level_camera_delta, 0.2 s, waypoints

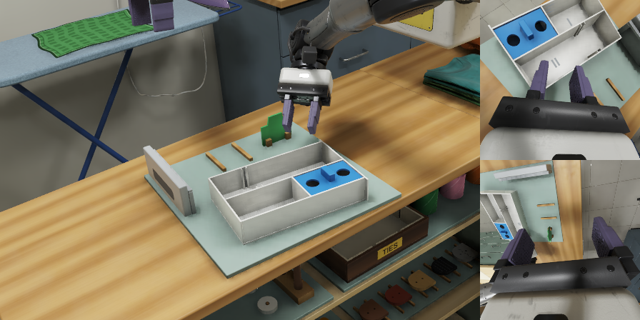R -206 345 1085, -4 99 -16, -54 12 83, 94. L 56 528 958, -25 64 -73, -96 -3 30, 36. Base. Camera 640, -6 53 85, 99 11 0

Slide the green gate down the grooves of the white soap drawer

R500500500 L491500528498519501500 B499500500
